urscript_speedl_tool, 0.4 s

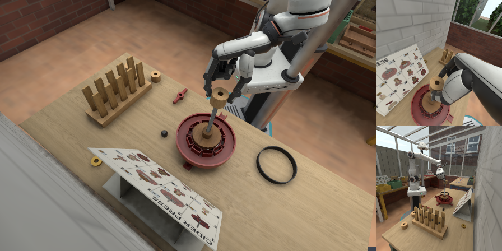R 134 446 405, -13 91 -39, -95 0 32, 27, tips 21 32 177, 21 97 178, 9 64 89, -15 61 79, -31 60 72. Base. Camera 783, 7 84 54, 100 -8 0

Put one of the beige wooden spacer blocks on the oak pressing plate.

speedl(in_tool([-0.009, 0.000, 0.019, 0.00, 0.00, 0.00]), a=5)
rq_move(232)
set_thumb([0.000, 0.000, 0.000])
set_index([0.000, 0.000, 0.000])
set_middle([0.000, 0.000, 0.000])
set_ring([0.000, 0.000, 0.000])
set_little([0.000, 0.000, 0.000])
set_base([0.000, 0.000, 0.000])
